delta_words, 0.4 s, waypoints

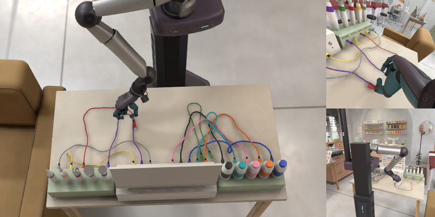R -182 1726 805, 6 93 -37, -99 0 -17, 13, tips 17 28 107, 18 67 108, 6 43 74, -10 41 66, -21 39 60. Base. Camera 2581, -1 90 44, 100 1 0

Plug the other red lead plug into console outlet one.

R right 14 down 8 away 14 ccw 1 close 1t500500500i500500500m500500500r500500500l500500500
